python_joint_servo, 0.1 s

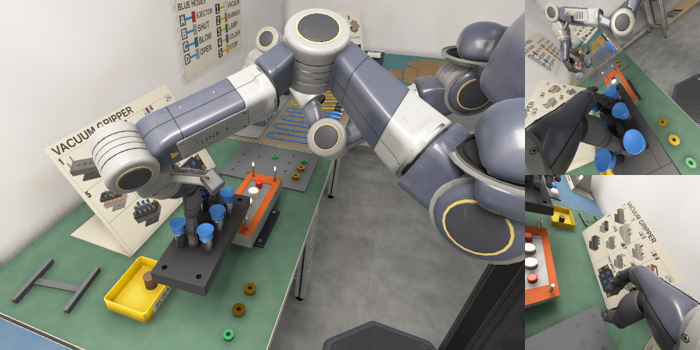R joints -15 64 38 72 -4 -107 -58, 614 -173 993, 0 0 -100, 71 70 0, 35, tips 15 22 125, 24 72 125, 6 72 125, -10 40 66, -22 39 60. L joints -22 110 109 81 -88 -105 -136, 488 203 995, -3 -4 -100, -10 99 -3, 96, tips 21 1 126, 20 -91 126, 5 -153 102, -18 -145 97, -38 -123 85. Torso joints 553. Base. Camera 210 572 1411, 32 -75 -57, -92 -40 0
right.servo_j([-0.255, 1.121, 0.669, 1.252, -0.070, -1.859, -1.017])
right.gripper.move(0.035)
right.move_thumb(0.015, 0.022, 0.125)
right.move_index(0.024, 0.072, 0.125)
right.move_middle(0.006, 0.072, 0.125)
right.move_ring(-0.010, 0.040, 0.066)
right.move_little(-0.022, 0.039, 0.060)
left.servo_j([-0.389, 1.923, 1.908, 1.413, -1.540, -1.835, -2.371])
left.gripper.move(0.096)
left.move_thumb(0.021, 0.001, 0.126)
left.move_index(0.020, -0.091, 0.126)
left.move_middle(0.005, -0.153, 0.102)
left.move_ring(-0.018, -0.145, 0.097)
left.move_little(-0.038, -0.123, 0.085)
torso.move(0.553)
base.move(0.000, 0.000, 0.000)

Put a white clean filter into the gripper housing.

right.servo_j([-0.255, 1.120, 0.669, 1.253, -0.069, -1.859, -1.017])
right.move_middle(0.007, 0.072, 0.125)
right.move_ring(-0.010, 0.040, 0.065)
right.move_little(-0.021, 0.039, 0.059)
left.servo_j([-0.429, 1.926, 1.902, 1.419, -1.529, -1.829, -2.346])
left.gripper.move(0.093)
left.move_thumb(0.022, -0.009, 0.127)
left.move_index(0.020, -0.080, 0.126)
left.move_ring(-0.018, -0.145, 0.098)
